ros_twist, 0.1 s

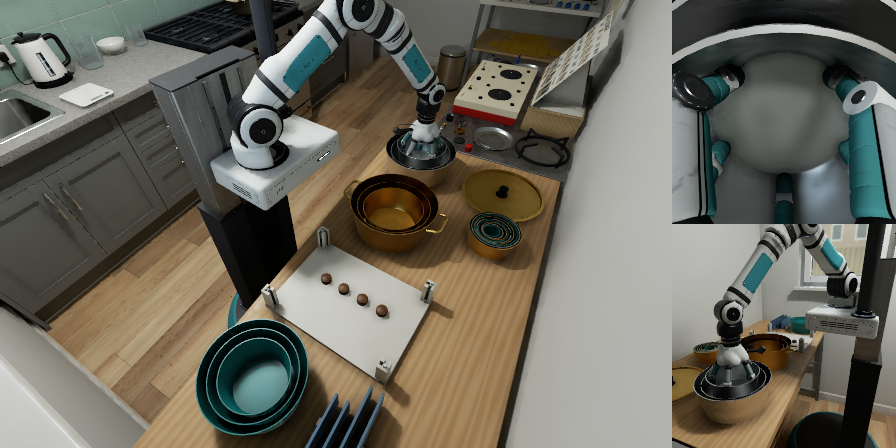R 299 522 68, 0 0 -100, 16 99 0, 115, tips 0 -64 150, 61 -19 153, 38 53 153, -39 54 152, -62 -19 154. Base. Camera 706 -472 835, -43 52 -74, 79 61 -3

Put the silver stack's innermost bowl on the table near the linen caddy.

twist: {linear: {x: -0.005, y: -0.001, z: 0.112}, angular: {x: 0.00, y: 0.00, z: 0.00}}
gripper: {position: 0.158}
thumb: {thumb_x: 0.000, thumb_y: 0.000, thumb_z: 0.000}
index: {index_x: 0.000, index_y: 0.000, index_z: 0.000}
middle: {middle_x: 0.000, middle_y: 0.000, middle_z: 0.000}
ring: {ring_x: 0.000, ring_y: 0.000, ring_z: 0.000}
little: {little_x: 0.000, little_y: 0.000, little_z: 0.000}
cmd_vel: {linear: {x: 0.000, y: 0.000}, angular: {z: 0.00}}
